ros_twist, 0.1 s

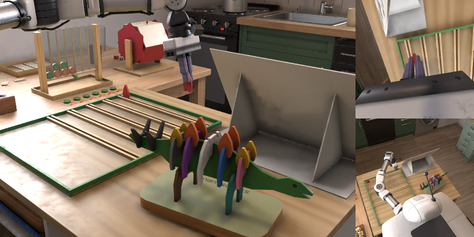R 873 -174 160, -1 -23 -97, -100 7 -1, 5. Base. Camera -56 -838 487, 74 56 -37, 60 -80 0

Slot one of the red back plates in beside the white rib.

twist: {linear: {x: -0.167, y: -0.127, z: 0.122}, angular: {x: -0.01, y: -0.01, z: 0.07}}
gripper: {position: 0.000}
cmd_vel: {linear: {x: 0.000, y: 0.000}, angular: {z: 0.00}}
